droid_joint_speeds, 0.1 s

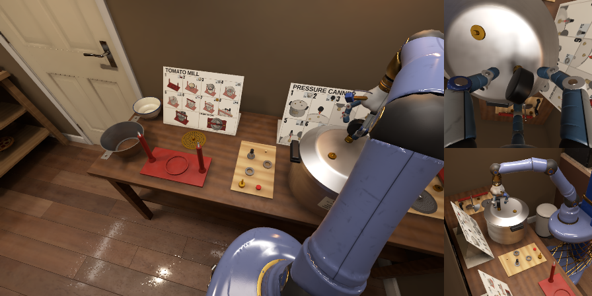R joints 13 28 -12 69 5 83 -2, 544 -181 300, 0 0 -100, 93 -37 0, 74, tips 0 -44 146, 39 22 146, -39 22 146. Torso joints 476. Base. Camera 14 168 734, 62 14 -78, 22 -98 0

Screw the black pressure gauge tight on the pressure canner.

[0.00, 0.00, 0.00, -0.02, 0.00, 0.02, 0.01, 0.54, 0.000, 0.018, 0.000, -0.022, -0.008, 0.000, 0.023, -0.008, 0.000, 0.000, 0.000, 0.000, 0.00]
